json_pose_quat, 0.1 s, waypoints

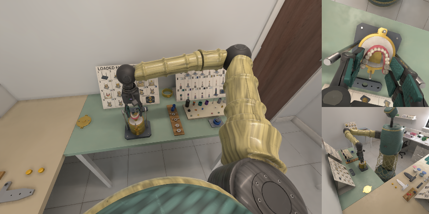R 608 -194 938, -1 0 -100, 44 90 0, 54. Base. Head -33 44. Camera 119 -46 1449, 60 -40 -70, -55 -83 0
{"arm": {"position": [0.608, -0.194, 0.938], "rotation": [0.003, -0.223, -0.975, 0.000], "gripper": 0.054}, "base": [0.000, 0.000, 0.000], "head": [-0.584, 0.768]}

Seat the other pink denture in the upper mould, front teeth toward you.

{"arm": {"position": [0.608, -0.194, 0.922], "rotation": [0.002, -0.226, -0.974, 0.003], "gripper": 0.044}, "head": [-0.581, 0.768]}
